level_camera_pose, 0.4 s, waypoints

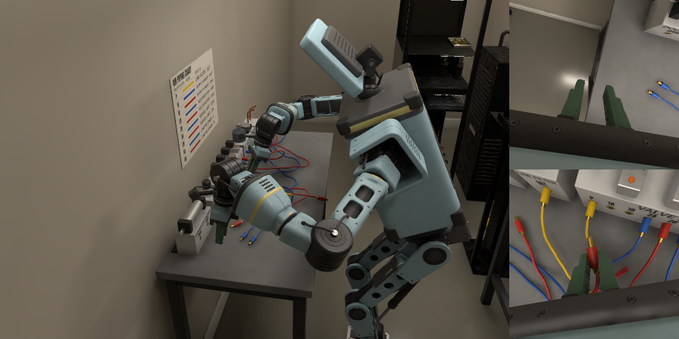R -49 801 1439, -38 92 -12, -30 0 95, 13. L -123 728 948, -16 99 4, 21 0 98, 28. Base. Camera 916, -2 48 88, 100 4 0
R488700610462592488470500595013 L469682487484599504521500598028 B500500500

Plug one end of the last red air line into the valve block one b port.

R480709618458591502503499600000
